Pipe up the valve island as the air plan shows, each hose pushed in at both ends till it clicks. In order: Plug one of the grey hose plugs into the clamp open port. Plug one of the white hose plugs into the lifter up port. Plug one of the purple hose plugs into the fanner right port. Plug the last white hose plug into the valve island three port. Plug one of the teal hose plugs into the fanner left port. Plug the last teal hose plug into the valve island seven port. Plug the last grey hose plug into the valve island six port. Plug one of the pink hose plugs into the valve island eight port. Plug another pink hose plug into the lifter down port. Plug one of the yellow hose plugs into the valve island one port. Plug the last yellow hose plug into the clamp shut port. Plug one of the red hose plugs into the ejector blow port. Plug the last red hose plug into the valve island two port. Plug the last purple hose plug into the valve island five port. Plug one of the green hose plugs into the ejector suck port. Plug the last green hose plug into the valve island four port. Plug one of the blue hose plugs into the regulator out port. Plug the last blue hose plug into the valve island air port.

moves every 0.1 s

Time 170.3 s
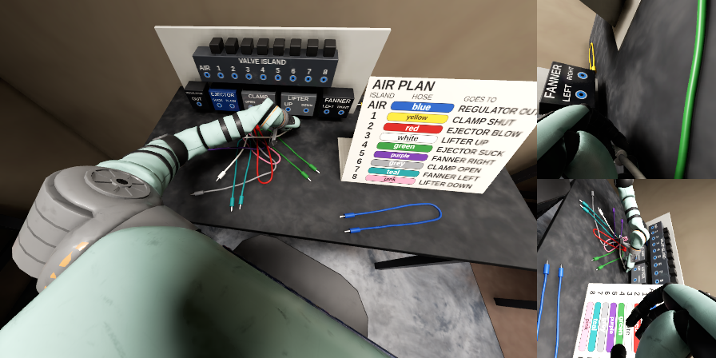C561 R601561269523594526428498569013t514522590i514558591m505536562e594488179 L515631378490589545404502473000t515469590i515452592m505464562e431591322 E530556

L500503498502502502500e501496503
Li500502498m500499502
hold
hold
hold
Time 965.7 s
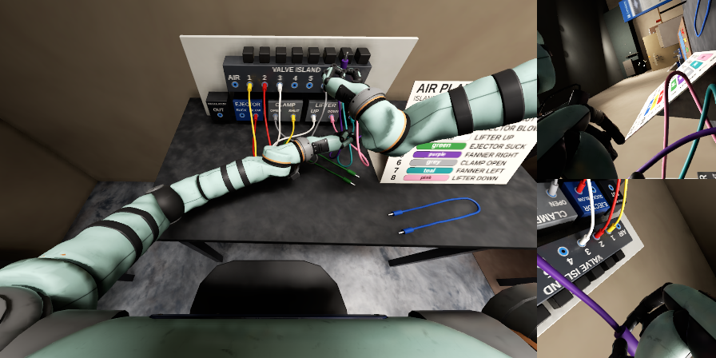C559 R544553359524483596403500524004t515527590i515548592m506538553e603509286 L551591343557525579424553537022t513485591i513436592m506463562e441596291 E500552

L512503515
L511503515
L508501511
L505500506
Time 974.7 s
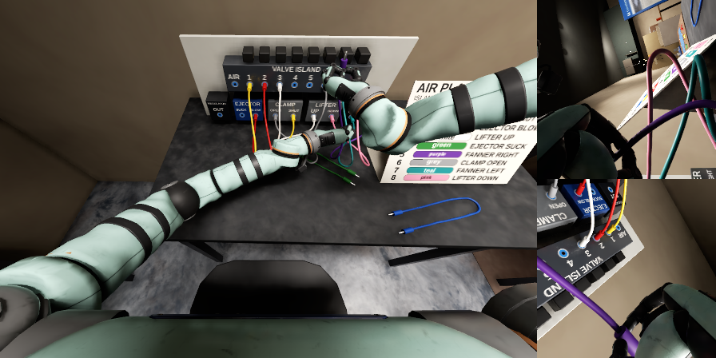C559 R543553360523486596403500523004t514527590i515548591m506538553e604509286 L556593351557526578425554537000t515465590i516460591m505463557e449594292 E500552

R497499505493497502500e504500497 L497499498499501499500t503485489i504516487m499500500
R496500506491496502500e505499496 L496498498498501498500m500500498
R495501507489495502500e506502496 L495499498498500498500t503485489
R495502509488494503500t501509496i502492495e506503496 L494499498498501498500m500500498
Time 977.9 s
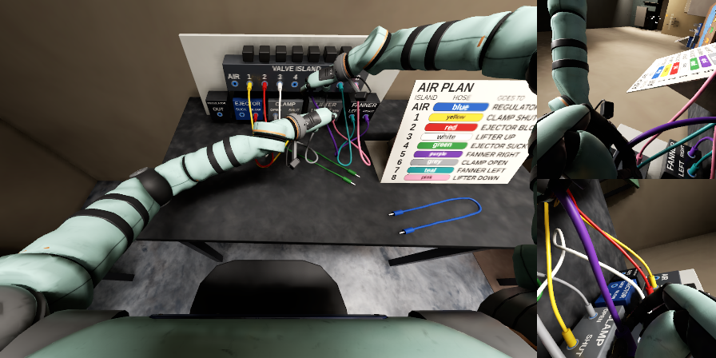C559 R534587382491589545401489501004t515527590i515548591m506538553e589522301 L541585349548561563427568490000t515465591i516461591m505462552e435588297 E500552

Rt501508497
Rt501507497
hold
Rt501508497
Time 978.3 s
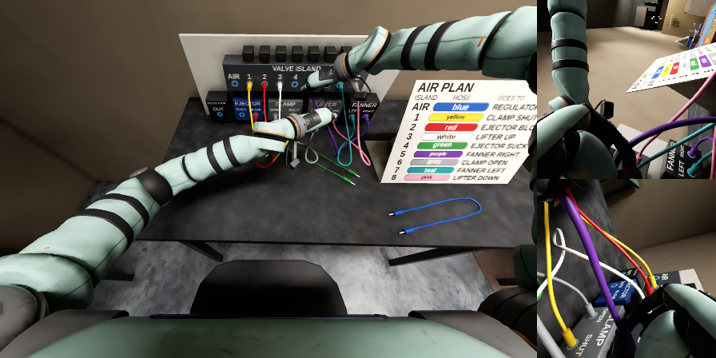C559 R534587382491589545401490501004t515527590i515548591m506538553e589522301 L541585349548561563427568490000t515465591i516461591m505462552e435588297 E500552

hold
Rt501507497
Rt501508497
Rt501507497
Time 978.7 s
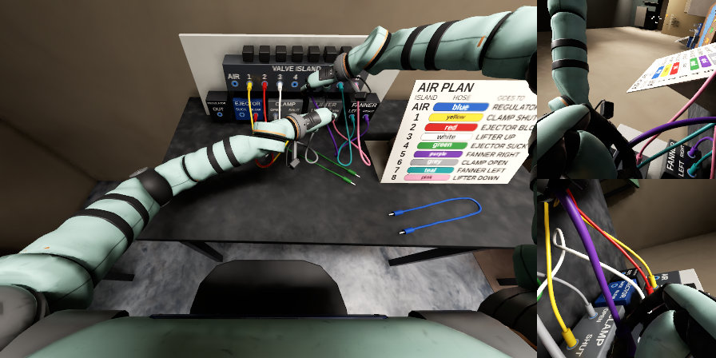C559 R534587382491589545401490501004t515527590i515548591m506538553e589522301 L541585349548561563427568490000t515465591i516461591m505462552e435588297 E500552

hold
hold
hold
hold
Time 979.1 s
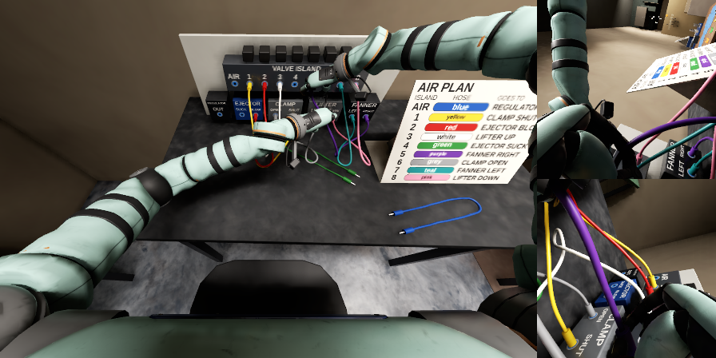C559 R534587382491589545401490501004t515527590i515548591m506538553e589522301 L541585349548561563427568490000t515465591i516461591m505462552e435588297 E500552

hold
Rt500507498
hold
Ri502492496
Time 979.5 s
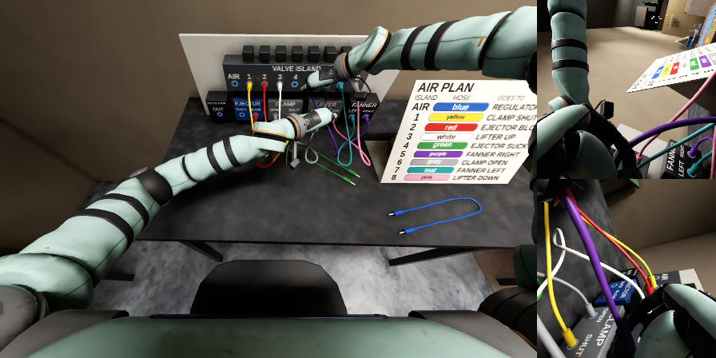C559 R534587382491589545401490501004t515527590i515548591m506538553e589522301 L541585349548561563427568490000t515465591i516461591m505462552e435588297 E500552

Ri502493496
Ri501493496
hold
hold
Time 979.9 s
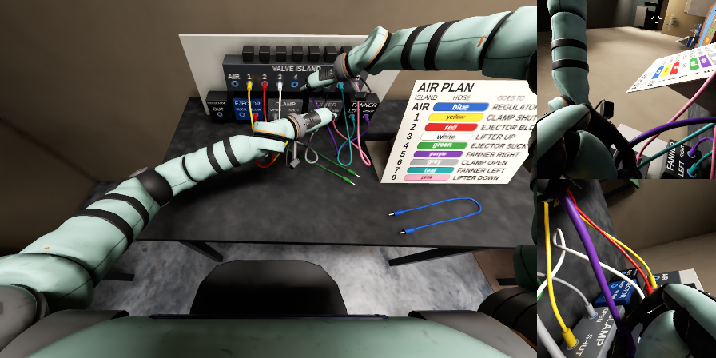C559 R534587382491589545401490501004t514527590i515548591m506538553e589522301 L541585349548561563427568490000t515465591i516461591m505462552e435588297 E500552

Ri502492496
Ri501493496
hold
Ri501493496
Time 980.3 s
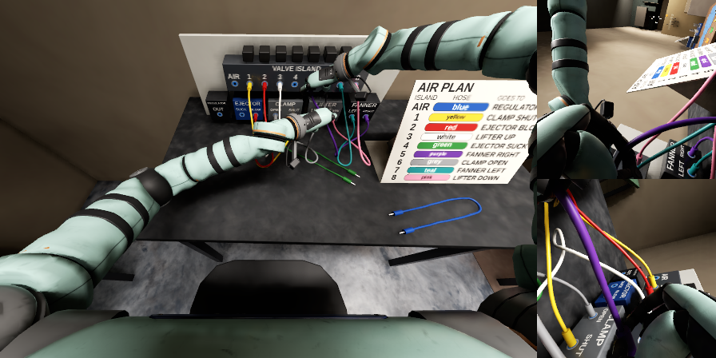C559 R534587382491589545401490501004t514527590i515548591m506538553e589522301 L541585349548561563427568490000t515465591i516461591m505462552e435588297 E500552

L499499499
R499499502 L499500502
R499499504 L499500505
R499500505 L499500506
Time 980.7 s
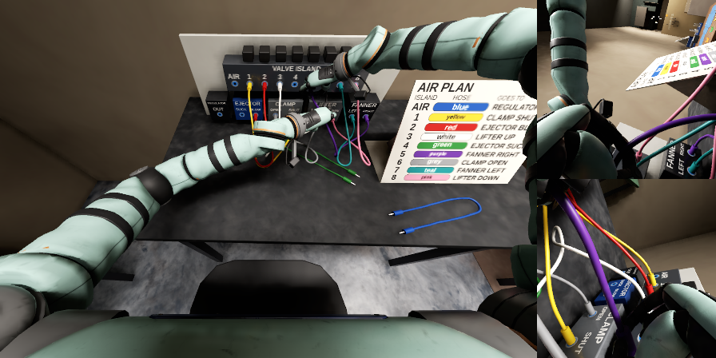C559 R534587383491589545401489501004t514527590i515548591m506538553e588523302 L541586351548561563427568490000t515465591i516461591m505462552e436587297 E500552

R499500506 L499501506
R499499506 L499501506
R499499504t502508497 L499500506
R499499501 L499499503
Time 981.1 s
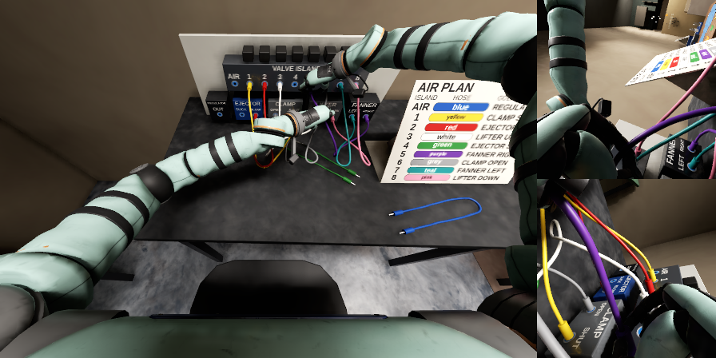C559 R534588386491589545401489501004t515527590i515548591m506538553e586525303 L541587354548561563427568490000t515465591i516461591m505462552e436586298 E500552

Rt501507498
hold
hold
hold
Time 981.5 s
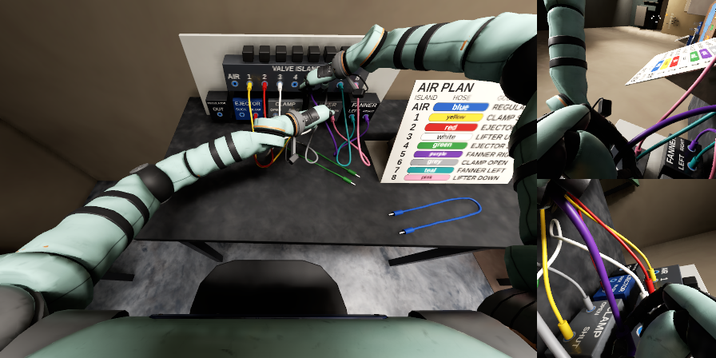C559 R534588386491589545401490501004t515527590i515548591m506538553e586525303 L541587354548561563427568490000t515465591i516461591m505462552e436586298 E500552

hold
R498498499
hold
hold
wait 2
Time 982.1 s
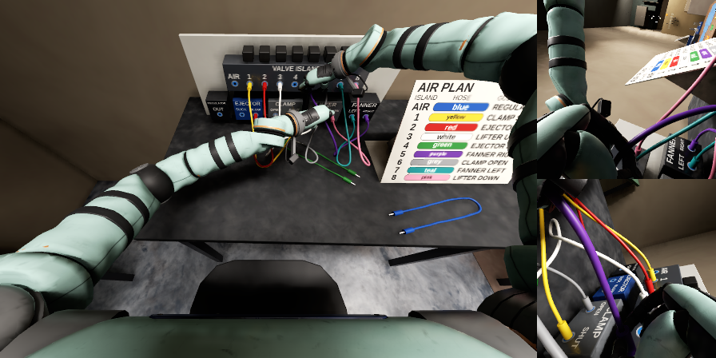C559 R534588386491589545401490501004t514527590i515548591m506538553e585525303 L541587354548561563427568490000t515465591i516461591m505462552e436586298 E500552

R500498500 L499499500
R500498501 L499499502
R500498502 L500498502
L500498502
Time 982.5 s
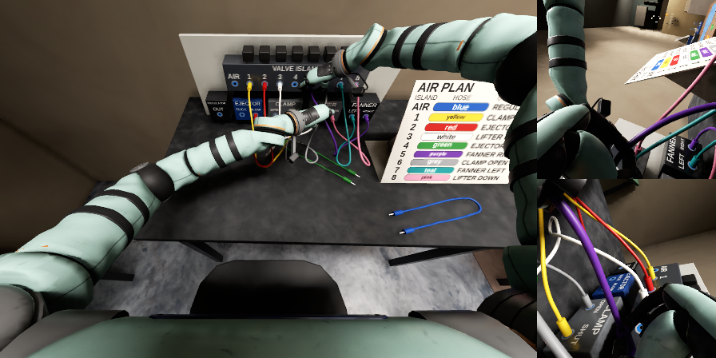C559 R534588388491589545401490501004t514527590i515548591m506538553e585526304 L542587355548561563427568490000t515465591i516461591m505462552e436585298 E500552

R499498501 L499499502
R499498501 L499499501
R499498501 L499498501
R499498502t502509496i502492495 L499498502
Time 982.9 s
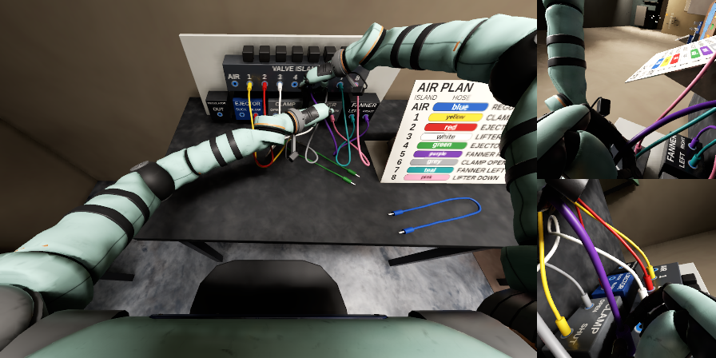C559 R534588389491589545401490501004t515527590i515548591m506538553e584527305 L542587357548561563427568490000t515465591i516461591m505462552e437585299 E500552

R499499499t501511495i502490494 L499499499
Rt501512494i502489493 L499499498
Rt501512495
hold
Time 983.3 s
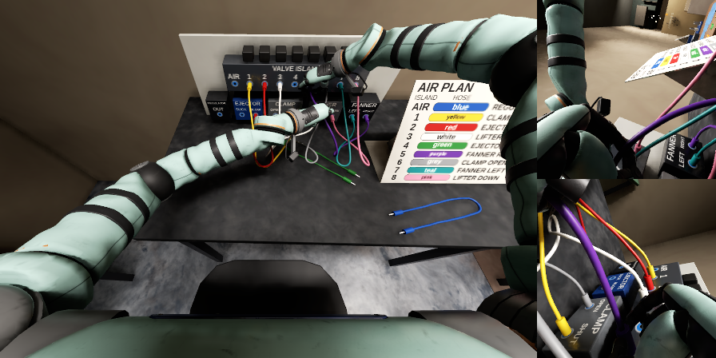C559 R534588388491589545401490501003t515527590i516548591m506538553e584527304 L542588357548561563427568490000t515465591i516461591m505462552e437585299 E500552

hold
hold
Rt501510496i502489494
Rt501506498i501493496m500500499
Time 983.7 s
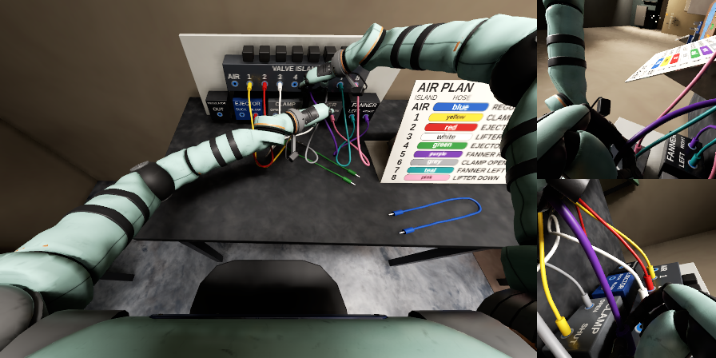C559 R534588388491589545401490501003t515527590i515548591m506538553e584527304 L542588356548561563427568490000t515465591i516461591m505462552e437585299 E500552

R500497499
R500497498
L499499498
R500498499 L499499499
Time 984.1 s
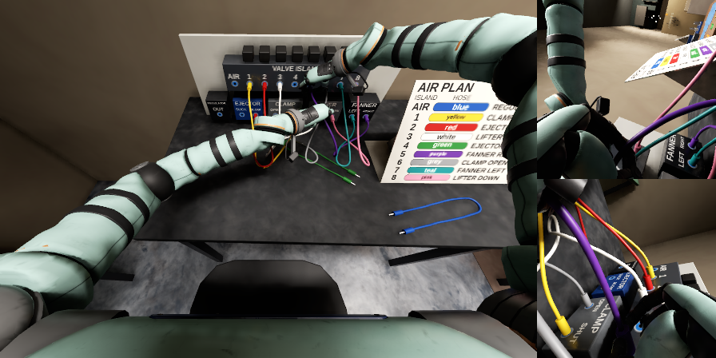C559 R534588388491589545401490501004t515527590i516548591m506538552e584526304 L541588356548561563427568490000t515465591i516461591m505462552e437585298 E500552

R500498500 L499498500
R499498500 L499499501
R498498501 L499499501
R499499501 L499498501
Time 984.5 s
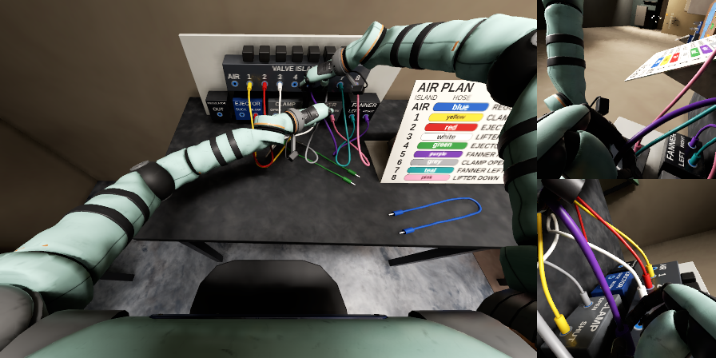C559 R534587389491589545401490501004t516527590i516548591m506538552e583527305 L541588357548561563427568490000t515465591i516461591m505462552e437584299 E500552

R499499501 L499498501
R499498501 L499499501
Rt500508497i501492496m500500501
Rt500510496i501491495 L499499500
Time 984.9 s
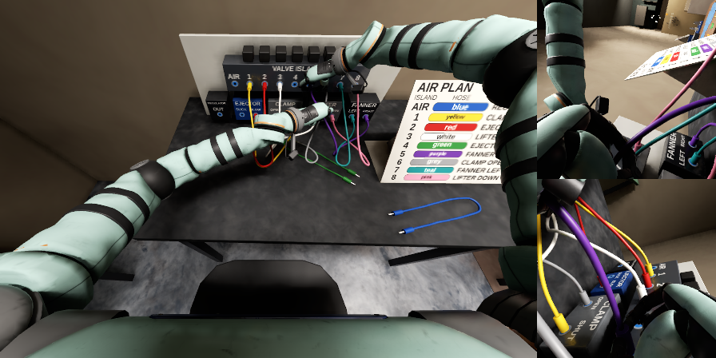C559 R534587390491589545401490501004t516527590i516548591m506538552e583528305 L542588358548561563427568490000t515465591i516461591m505462552e437584299 E500552

Rt500512495i502489494
R500499500t501513494i503488492
Rt501515493i503486491
Rt501515492i503485490
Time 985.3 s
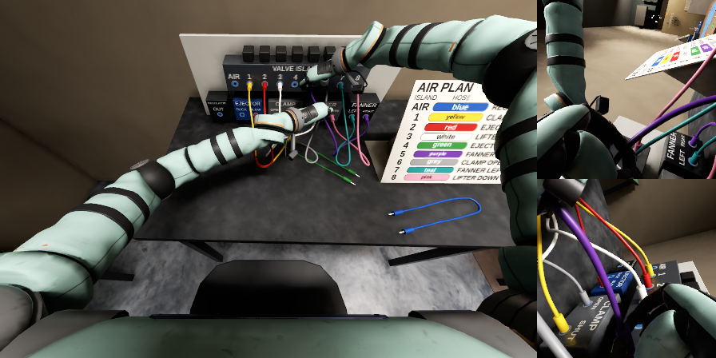C559 R534587390491589545401490501003t516527590i515548591m506538553e583528305 L541588358548561563427568490000t515465591i516461591m505462552e437584299 E500552

hold
Ri503485490
R499499501 L500499500
hold
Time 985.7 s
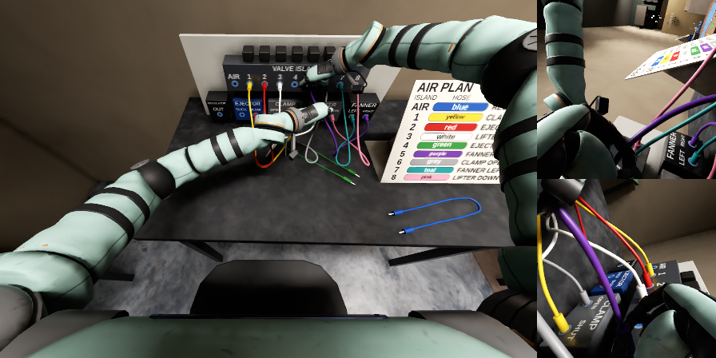C559 R534587390491589545401489501003t516528590i516548591m506538553e583528305 L542588359548561563427568490000t515465591i516461591m505462552e437584299 E500552

R499500502501500500500 L499499500
R500500503 L499499501
R500499504502501500500 L499499502
R500499504 L499499501
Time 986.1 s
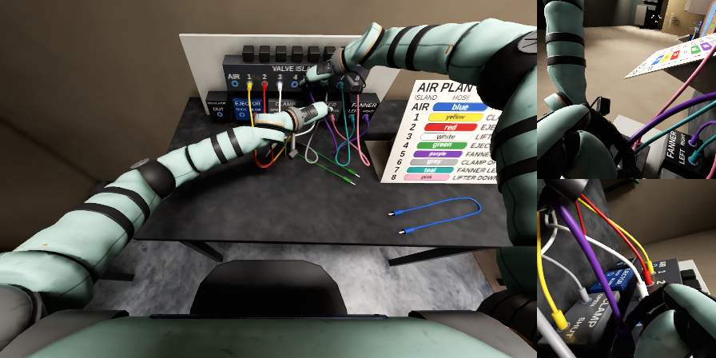C559 R534588391491588547401489501003t517528590i516548591m506538553e582529306 L542588359548561563427568490000t515465591i516461591m505462552e437583300 E500552

R500499504502500500500 L499499501
R500499505502500499500 L500499502
R500498505502501499500 L500500502
R500498506502501500500 L499500502
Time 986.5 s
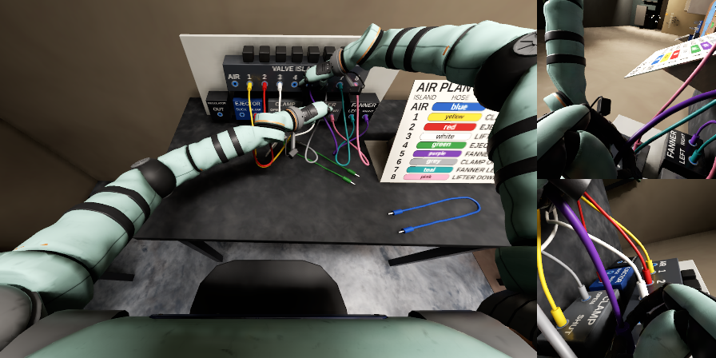C559 R534588393492587549401490501003t517528589i516548591m506538553e582529307 L542589361548561564427568490000t515465591i516461591m505462552e438583301 E500552

R500498506 L499500502
R500498507502500500500 L499500503
hold
R499499500500500500500 L499499500
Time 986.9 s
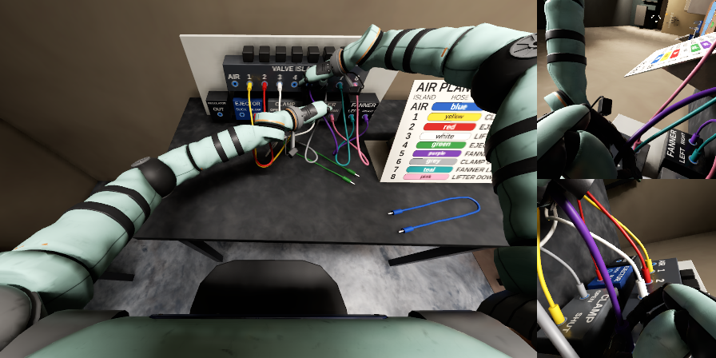C559 R534588394491586551401489501003t519528589i516548591m506538553e582530307 L542589361548561564427568490000t515465591i516461591m505462552e438583301 E500552

R500499499
hold
hold
hold
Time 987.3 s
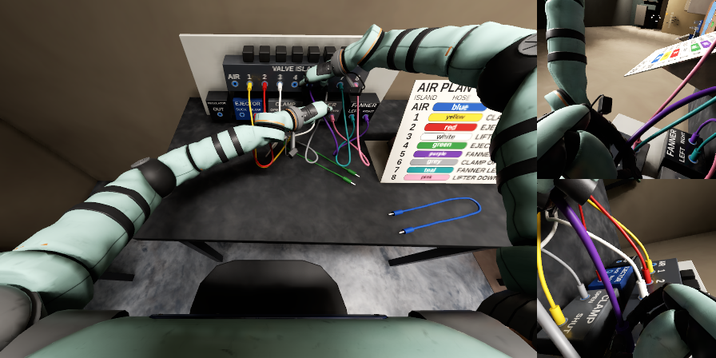C559 R534588392491586550401489501003t518528589i516548591m506538553e583529306 L542589361548561563427568490000t515465591i516461591m505462552e438583300 E500552

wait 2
R500499501
R500499501501501500500
R500499502 L499499500
R500500503 L499499501
R500500504501500499500
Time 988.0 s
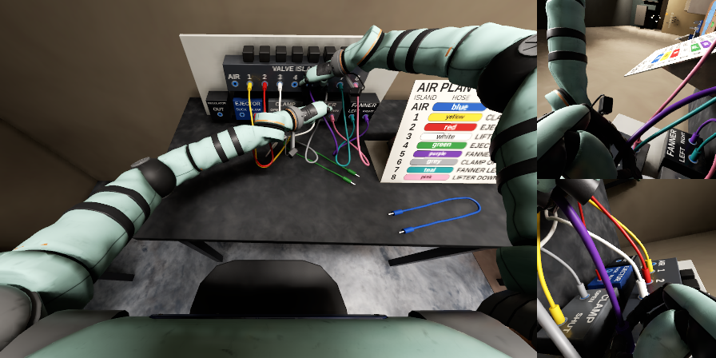C559 R534588393491586551401489501003t518528589i516548591m506538553e583530306 L542589361548561564427568490000t515465591i516461591m505462552e438583301 E500552

R500499505 L499499501
R500499506 L499500502
R500499506501501500500 L499500502
R501499506 L499499502
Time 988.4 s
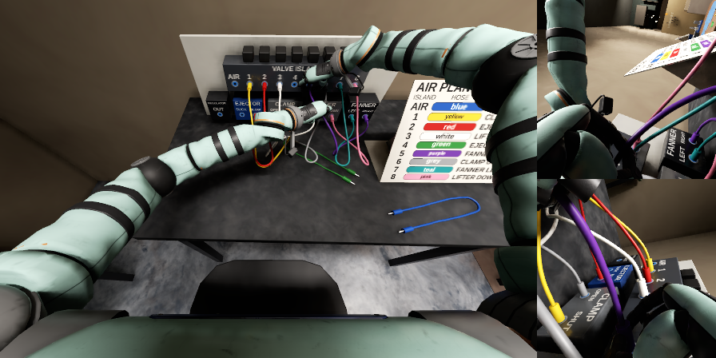C559 R534588394491585552401490501002t518528588i516548591m506538553e582530307 L542589362548561564427568490000t515465591i516461591m505462552e438582301 E500552

R501499507 L499499502
R500499508501501500500 L499500502
R500499507 L499500502
R500499505501500500500
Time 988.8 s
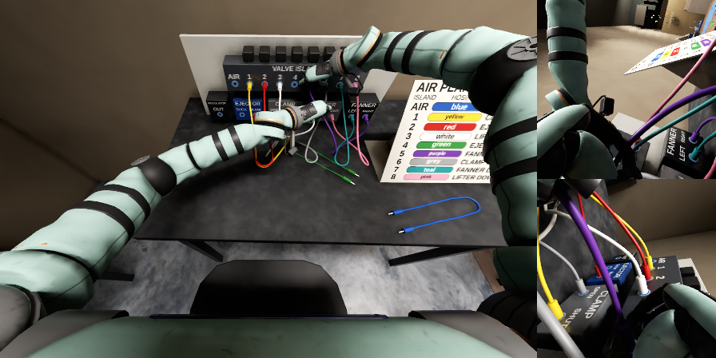C559 R534588395491585553401489501002t518528588i516548591m506538553e582531307 L542589363548561563427568490000t515465591i516461591m505462552e438582301 E500552

R500499506 L499499501
R501498507501501499500
L499500502
hold
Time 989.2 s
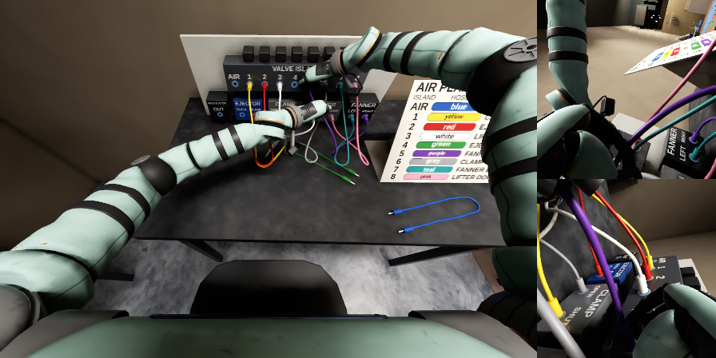C559 R534588396492584554401490501002t519528588i516548591m506538553e582532308 L542589363548561564427568490000t515465591i516461591m505462552e438582302 E500552

hold
hold
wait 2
L500500502
hold
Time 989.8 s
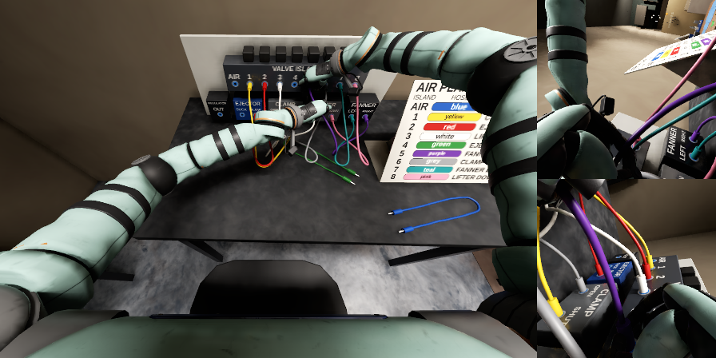C559 R534588396492584554401490501002t519528588i516548591m506538553e582532307 L542589363548561564427568490000t515465591i516461591m505462552e439582302 E500552

hold
R500498503 L499500501
R500498500
R500499497
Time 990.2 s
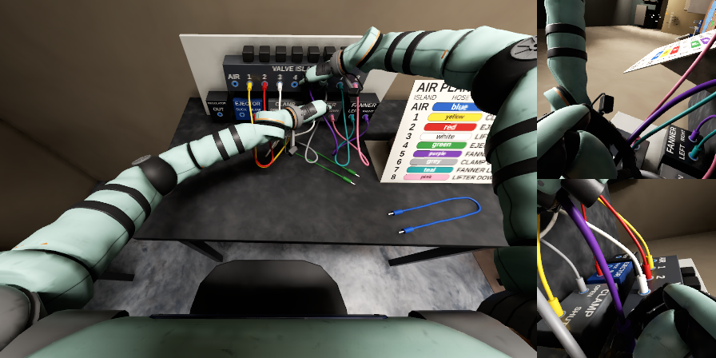C559 R534588394492584554401490501002t518528588i516548591m506538553e583531306 L542590363548561563427568490000t515465591i516461591m505462552e439582301 E500552

R500498495
R500498494
R499498494
R499497494t500510496i502489493m500500499
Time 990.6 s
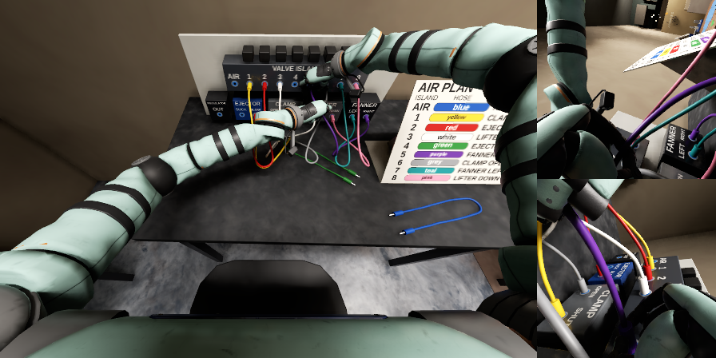C559 R535588392492584554401490502002t516529589i515548591m506538553e585529304 L542590362548561563427568490000t515465591i516461591m505462552e438582300 E500552

Ri502488493
Rt502512494i502486491
Rt503514493i501485490
hold
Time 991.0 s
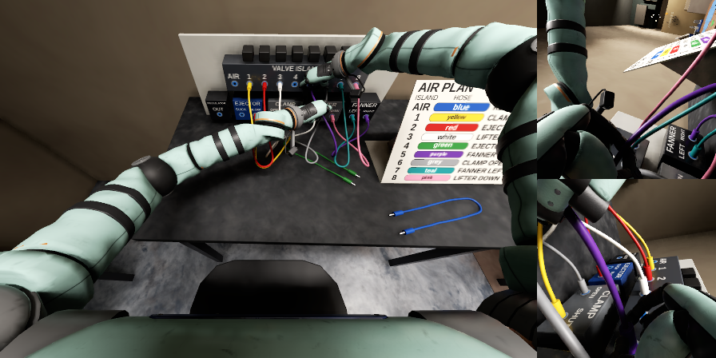C559 R535588392492584554401490502001t515529589i516548592m506538552e585529304 L542590362548561563427568490000t515465591i516461591m505462552e438582300 E500552

Rt503515492i502484489m500500501
hold
R498497495
R498498494
hold
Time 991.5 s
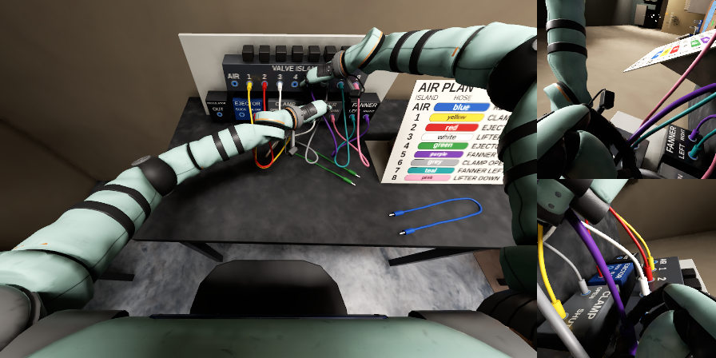C559 R535588392492584554401490502001t515529589i516547592m506538553e585528304 L542590362548561563427568490000t515465591i516461591m505462552e438582299 E500552

hold
Rt505515493i503484489
hold
hold
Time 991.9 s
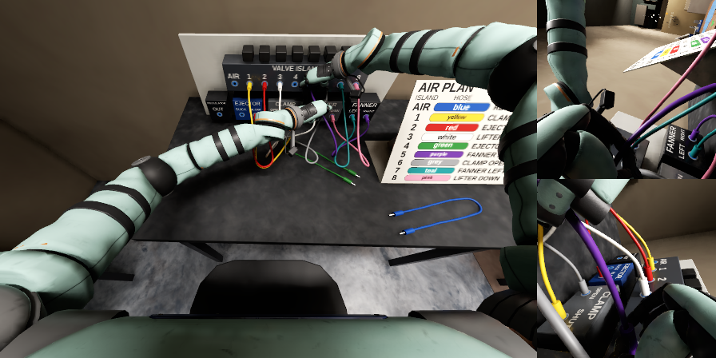C559 R535588392492584554401490502001t515529589i515548592m506538553e585528303 L542590362548561563427568490000t515465591i516461591m505462552e438582299 E500552

R499497497
hold
hold
hold
R499498498
